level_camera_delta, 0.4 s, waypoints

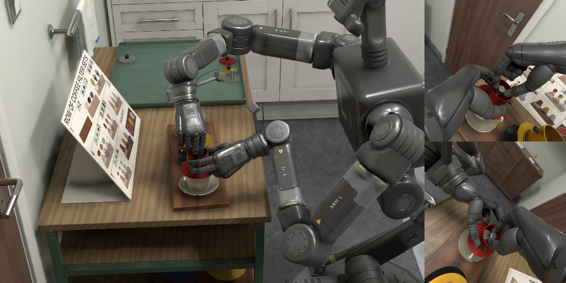R -62 956 1384, 0 100 1, 24 1 -97, 4, tips 14 33 124, 16 60 125, 7 44 68, -10 40 61, -21 40 55. L -60 980 1383, -80 41 44, 49 0 87, 51, tips 15 -15 124, 24 -80 125, 7 -81 125, -10 -43 56, -22 -42 51. Base. Camera 1099, -1 56 83, 100 2 0

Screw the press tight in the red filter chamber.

R500500500498585500496t502512497i502486495m500500496r500501496l500501497 L500500500500500500486t500470493i499515498m500514497r500501500l500500500 B500500500
